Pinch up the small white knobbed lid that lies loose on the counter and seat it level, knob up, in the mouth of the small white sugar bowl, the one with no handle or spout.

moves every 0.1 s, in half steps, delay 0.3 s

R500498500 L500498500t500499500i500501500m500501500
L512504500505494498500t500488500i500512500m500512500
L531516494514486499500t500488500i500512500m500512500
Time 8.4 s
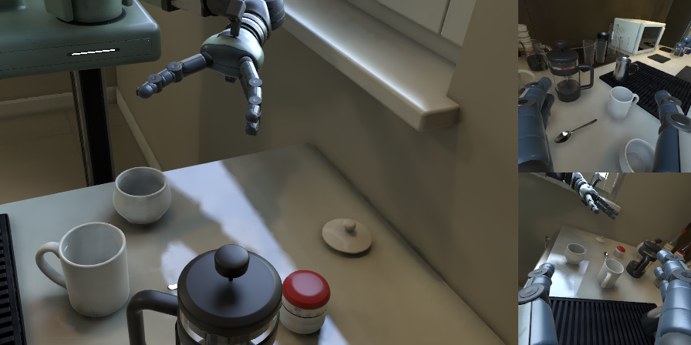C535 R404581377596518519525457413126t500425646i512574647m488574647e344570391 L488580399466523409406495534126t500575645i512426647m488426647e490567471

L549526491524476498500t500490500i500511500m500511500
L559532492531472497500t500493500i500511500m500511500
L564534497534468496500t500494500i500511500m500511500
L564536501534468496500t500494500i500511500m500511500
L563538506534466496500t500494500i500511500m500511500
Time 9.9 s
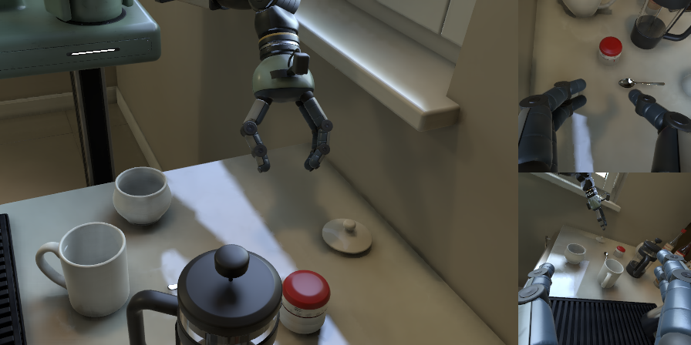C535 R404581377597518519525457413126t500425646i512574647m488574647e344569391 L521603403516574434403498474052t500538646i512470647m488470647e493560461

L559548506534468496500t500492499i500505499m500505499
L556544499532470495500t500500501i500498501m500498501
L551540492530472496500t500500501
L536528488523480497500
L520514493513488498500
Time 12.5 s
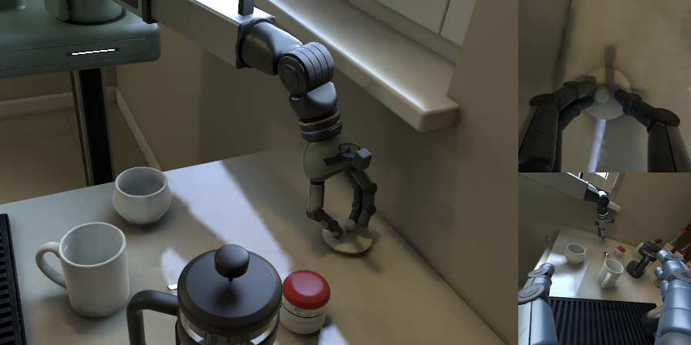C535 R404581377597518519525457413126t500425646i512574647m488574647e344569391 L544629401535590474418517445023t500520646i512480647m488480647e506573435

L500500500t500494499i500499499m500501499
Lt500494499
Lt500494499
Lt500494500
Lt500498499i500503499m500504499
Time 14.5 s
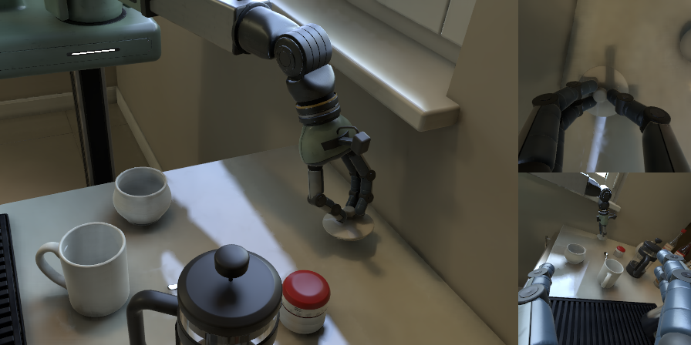C535 R404581377597518519525457413126t500425646i512574647m488574647e344569391 L542620400535590474418517445011t500511645i512483646m488483646e503566435

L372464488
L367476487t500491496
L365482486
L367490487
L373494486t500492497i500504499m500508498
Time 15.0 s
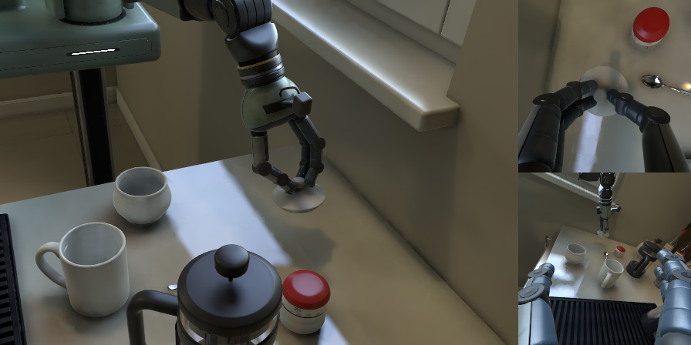C535 R404581377597518519525457413126t500425646i512574647m488574647e344569391 L519607398536590474418517446011t500511645i512483646m488483647e483555435

L379498487499502502500t500494498i500503499m500507498
L396500490
L417500492
L447498496
L474498497502500501500
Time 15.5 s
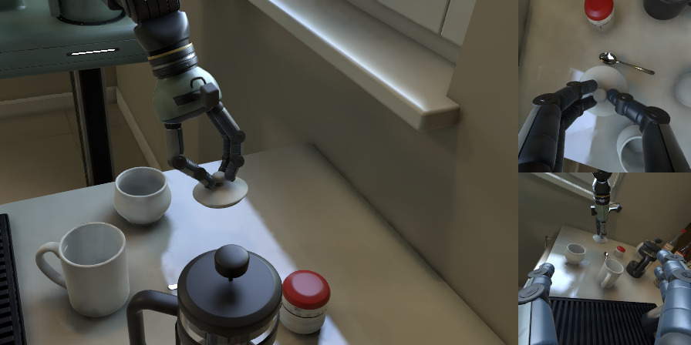C535 R404581377597518519525457413126t500425646i512574647m488574647e344569391 L491605395536590474418517446011t500511645i512483646m488483647e460554434

hold
hold
hold
hold
hold
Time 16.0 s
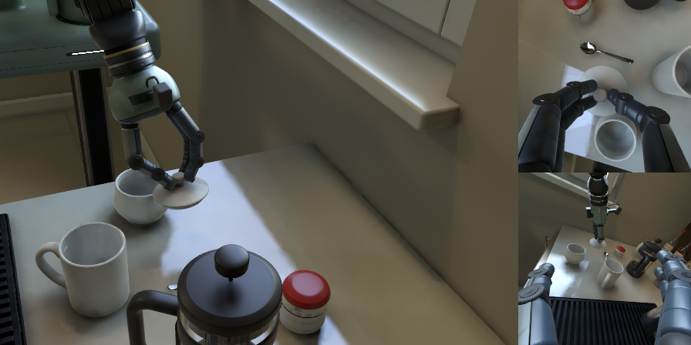C535 R404581377597518519525457413126t500425646i512574647m488574647e344569391 L480605394535590474417517446011t500511645i512483646m488483647e451554433

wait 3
L483498518501508503500
L465498538502516505500
L446498555502524508500
L440502562501526510500
L442506559501526510500
L451508550502522508500
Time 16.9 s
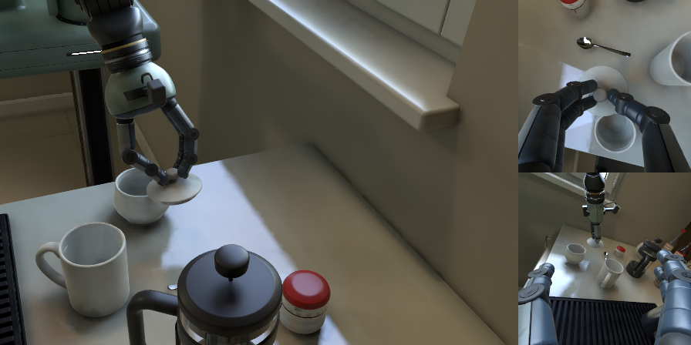C535 R404581377597518519525457413126t500425646i512574647m488574647e344569391 L476605397532591473414515451011t500511645i512483646m488483647e450554436

L462512538
L471514527
L481518517502502501500
L490518510
L497518505
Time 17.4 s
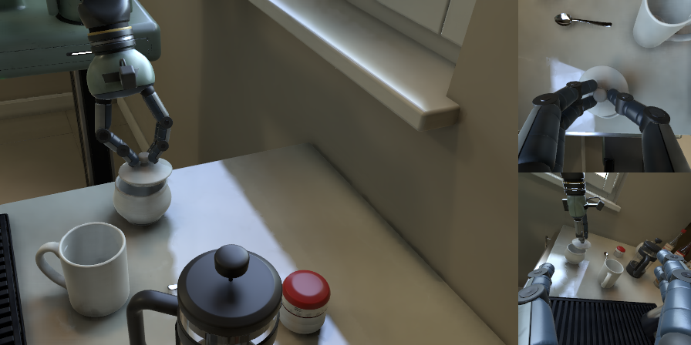C535 R404581377597518519525457413126t500425646i512574647m488574647e344569391 L466607408523592469407511465011t500511645i512483646m488483647e444554450

L499514502
L500514500
L500512500
L500514500
L502512501
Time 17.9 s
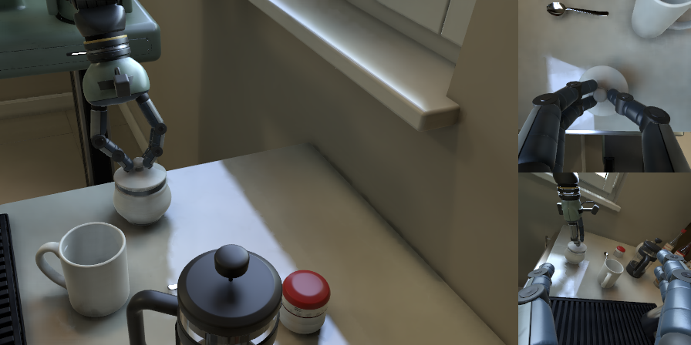C535 R404581377597518519525457413126t500425646i512574647m488574647e344569391 L463611410522593470407511465011t500511645i512483646m488483647e443558452

L502508501
hold
hold
Lt500495498i500503499m500505498
L500500500t500498499i500501499m500502499
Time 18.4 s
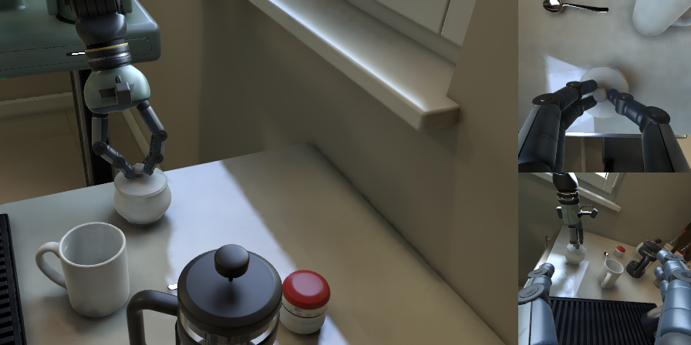C535 R404581377597518519525457413126t500425646i512574647m488574647e344569391 L463614410522593470407511465011t500511645i512483646m488483647e443560452

Lt500501500i500499500m500499500
Lt500503500i500497500m500497500
Lt500505500i500495500m500495500
Lt500514500i500490500m500490500
Lt500511500i500493500m500494500
Li500499500m500498500
L500496500t500507500i500497500m500497500
L499484502t500509500i500493500m500493500
L498466503t500508500m500493500
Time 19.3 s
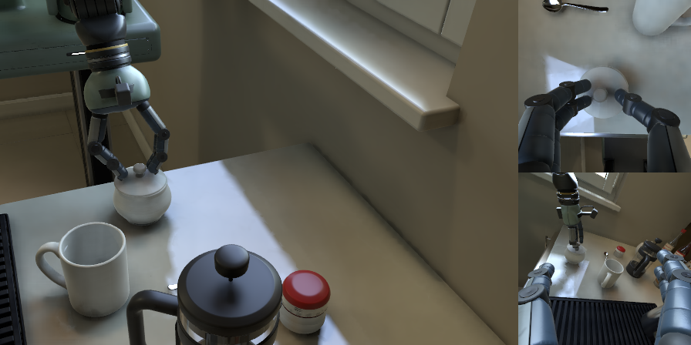C535 R404581377597518519525457413126t500425646i512574647m488574647e344569391 L463614410522593470407511465032t500523646i512474646m488475647e443560452

L496446507m500495500
L492430509
L487416515
L481410521
L479414525
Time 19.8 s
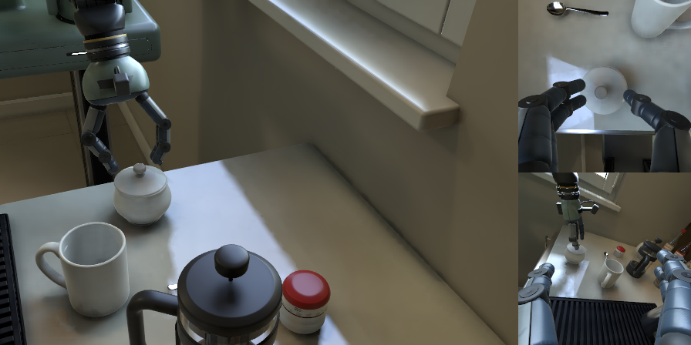C535 R404581377597518519525457413126t500425646i512574647m488574647e344569391 L463611410522593470407511465048t500533646i512468646m488468647e442556453

L480426523
L486452517
hold
hold
L500496500
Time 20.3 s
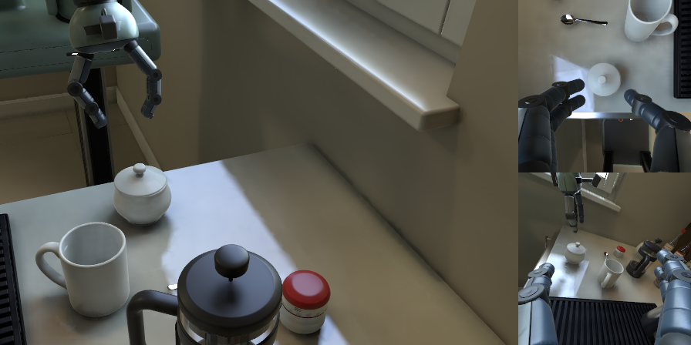C535 R404581377597518519525457413126t500425646i512574647m488574647e344570391 L459592415522593470407511465050t500534646i512467646m488467647e439543456

hold
hold
hold
L502500501
hold
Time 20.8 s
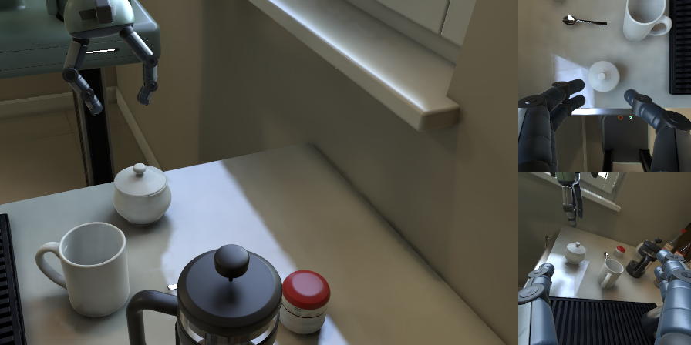C535 R404581377597518519525457413126t500425646i512574647m488574647e344569391 L458589416522593470407511465050t500534646i512467646m488467647e439541457

hold
hold
hold
hold
hold
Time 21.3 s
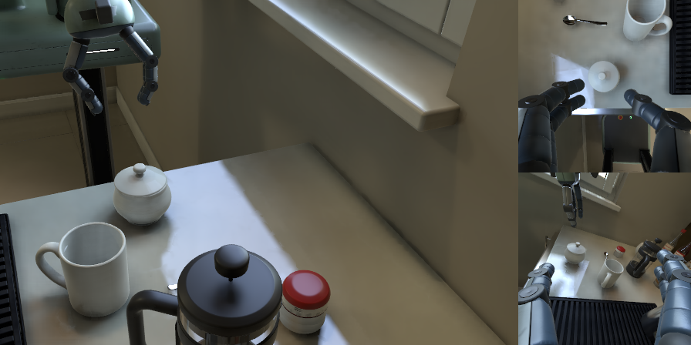C535 R404581377597518519525457413126t500425646i512574647m488574647e344569391 L458589416522593470407511465050t500534646i512467646m488467647e439541457

hold
hold
hold
hold
hold
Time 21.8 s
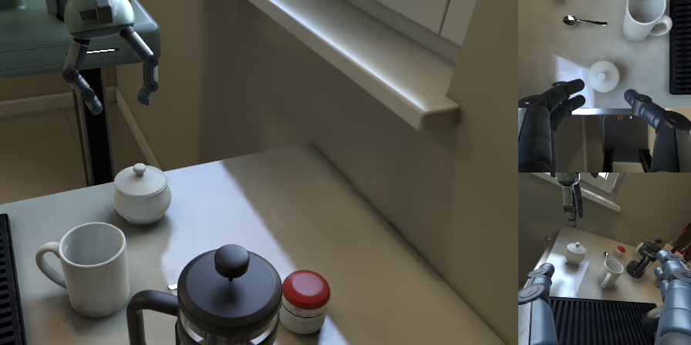C535 R404581377597518519525457413126t500425646i512574647m488574647e344569391 L458589416522593470407511465050t500534646i512467646m488467647e439541457

done
